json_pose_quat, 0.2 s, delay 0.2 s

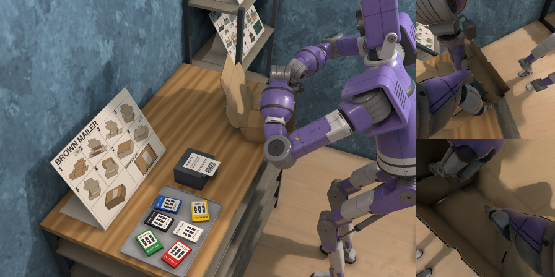R 391 -58 846, -30 -12 -95, 87 39 -32, 29, tips 55 104 74, 27 144 97, 4 152 103, -18 145 97. L 366 95 932, -11 46 -88, -19 86 47, 0, tips 15 -40 124, 22 -52 125, 4 -53 126, -12 -52 121. Base. Camera 67 1389 2067, 30 -66 -68, -91 -41 0
{"right": {"position": [0.391, -0.058, 0.846], "rotation": [0.094, -0.538, -0.827, 0.132], "gripper": 0.029, "thumb": [0.055, 0.104, 0.074], "index": [0.027, 0.144, 0.097], "middle": [0.004, 0.152, 0.103], "ring": [-0.018, 0.145, 0.097]}, "left": {"position": [0.366, 0.095, 0.932], "rotation": [0.028, 0.108, -0.964, -0.242], "gripper": 0.000, "thumb": [0.015, -0.040, 0.124], "index": [0.022, -0.052, 0.125], "middle": [0.004, -0.053, 0.126], "ring": [-0.012, -0.052, 0.121]}, "base": [0.000, 0.000, 0.000]}

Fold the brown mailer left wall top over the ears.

{"right": {"position": [0.384, -0.062, 0.833], "rotation": [0.125, -0.532, -0.819, 0.174], "gripper": 0.015, "index": [0.026, 0.144, 0.097], "middle": [0.005, 0.132, 0.120], "ring": [-0.018, 0.146, 0.097]}, "left": {"position": [0.369, 0.083, 0.933], "rotation": [0.034, 0.110, -0.950, -0.289], "thumb": [0.018, -0.072, 0.107], "index": [0.019, -0.039, 0.118], "middle": [0.005, -0.041, 0.119], "ring": [-0.012, -0.048, 0.120]}}
